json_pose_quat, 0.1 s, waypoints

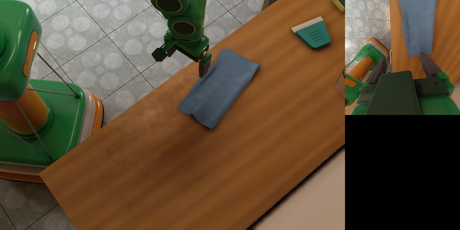R 672 -33 146, 0 0 -100, 86 -52 0, 94. Camera 726 -562 1073, -8 37 -92, 99 11 -4
{"arm": {"position": [0.672, -0.033, 0.146], "rotation": [0.001, -0.871, -0.491, 0.000], "gripper": 0.094}}

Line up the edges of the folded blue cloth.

{"arm": {"position": [0.672, -0.031, 0.148], "rotation": [0.001, -0.869, -0.496, 0.002]}}
